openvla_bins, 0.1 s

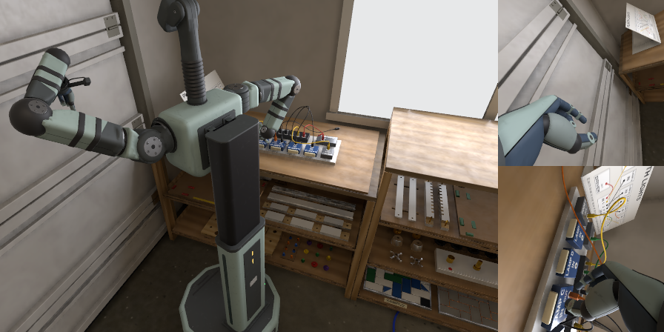R 91 -135 1710, 60 49 64, -38 -53 76, 11, tips 13 22 104, 12 56 105, 6 36 62, -8 34 55. L -622 -196 1151, 3 81 59, 49 50 -72, 11, tips 13 -23 105, 13 -56 105, 5 -36 62, -8 -34 55. Base. Camera 996, -3 -81 -58

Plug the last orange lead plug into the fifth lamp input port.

124 128 122 125 126 137 35 128 128 128 128 128 128 128 128 128 128 128 128 128 128 128 128 128 128 34 128 128 128 128 128 128 128 128 128 128 128 128 128 128 128
